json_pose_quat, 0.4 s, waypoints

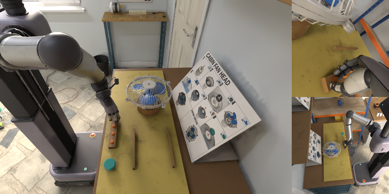R 370 -185 44, 0 0 -100, 50 -87 0, 14, tips 13 26 105, 20 53 105, 5 52 105, -8 34 56. Base. Camera 484 -657 630, 4 72 -69, 100 -5 1
{"arm": {"position": [0.370, -0.185, 0.044], "rotation": [0.000, 0.966, 0.258, -0.002], "gripper": 0.014, "thumb": [0.013, 0.026, 0.105], "index": [0.020, 0.053, 0.105], "middle": [0.005, 0.052, 0.105], "ring": [-0.008, 0.034, 0.056]}, "base": [0.000, 0.000, 0.000]}

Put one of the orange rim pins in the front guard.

{"arm": {"position": [0.370, -0.185, 0.043], "gripper": 0.007, "thumb": [0.013, 0.029, 0.104], "index": [0.020, 0.047, 0.105], "middle": [0.005, 0.050, 0.105]}}
